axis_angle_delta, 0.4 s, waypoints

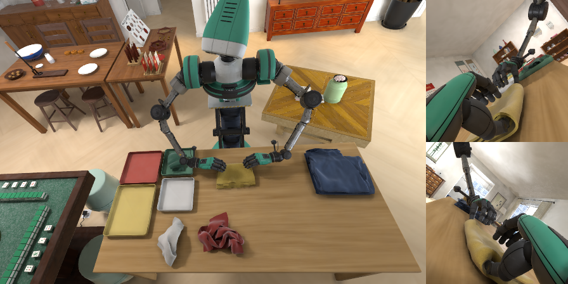R 433 -72 43, 13 73 -67, 12 66 74, 40, tips 15 19 125, 21 74 125, 4 74 125, -13 75 122, -28 77 109. L 418 86 44, 13 -73 -67, -12 66 -74, 40, tips 15 -19 124, 21 -74 126, 4 -74 125, -13 -75 122, -27 -77 109. Base. Camera 1064 -17 1108, -61 -8 -79, -1 100 -9

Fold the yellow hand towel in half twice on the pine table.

right position: 0.2 -0.2 0.6; gripper: 3.9; thumb: 0.0 0.0 0.0; index: 0.0 0.0 0.0; middle: 0.0 0.0 0.0; ring: 0.0 0.0 0.0; little: 0.0 0.0 0.0
left position: 0.1 0.1 0.5; gripper: 4.0; thumb: 0.0 0.0 -0.1; index: 0.0 0.0 0.0; middle: 0.0 0.0 0.0; ring: 0.0 0.0 0.0; little: 0.0 0.0 0.0
base: 0.0 0.0 0.0
